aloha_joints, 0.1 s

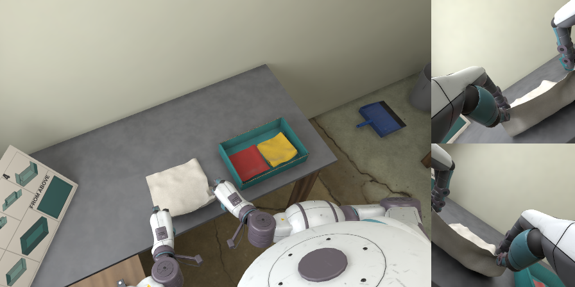R joints 35 43 -58 131 -36 -69 75, 563 -82 835, 57 3 -82, 82 3 57, 0, tips 21 46 154, 30 64 155, 6 63 154. L joints 55 58 -78 129 -32 -58 91, 582 121 835, 56 -14 -82, -80 18 -57, 0, tips 22 -48 154, 31 -64 155, 6 -61 154. Torso joints 483. Base. Camera 112 144 2007, 46 -24 -85, -51 -86 -4
[0.957, 1.006, -1.361, 2.255, -0.557, -1.006, 1.583, 0.00, 0.022, -0.048, 0.154, 0.031, -0.064, 0.155, 0.006, -0.061, 0.154, 0.602, 0.745, -1.017, 2.278, -0.621, -1.199, 1.306, 0.00, 0.021, 0.046, 0.154, 0.030, 0.064, 0.155, 0.006, 0.063, 0.154, 0.483, 0.000, 0.000, 0.000]

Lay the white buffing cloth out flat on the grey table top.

[0.990, 1.003, -1.352, 2.259, -0.486, -1.008, 1.542, 0.00, 0.023, -0.062, 0.150, 0.030, -0.054, 0.152, 0.006, -0.060, 0.152, 0.631, 0.743, -1.003, 2.283, -0.559, -1.214, 1.269, 0.00, 0.022, 0.056, 0.152, 0.030, 0.058, 0.153, 0.006, 0.062, 0.153, 0.483, 0.000, 0.000, 0.000]
